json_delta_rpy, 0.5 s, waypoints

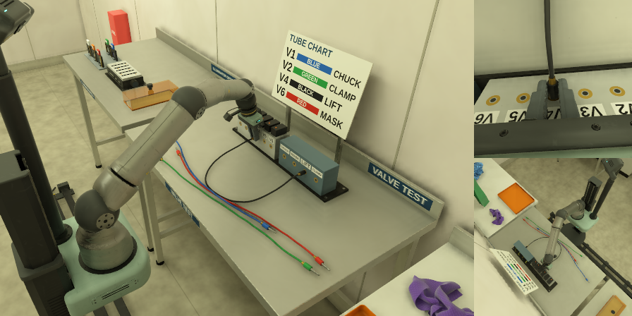R 714 213 67, 24 -1 -97, 1 100 -1, 14. Base. Camera -92 -887 907, 45 69 -57, 83 -55 0

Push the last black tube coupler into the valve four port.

{"arm": {"grip": 0.23}, "base": {"forward": -0.1, "left": 0.3, "turn_left": 0.0}}
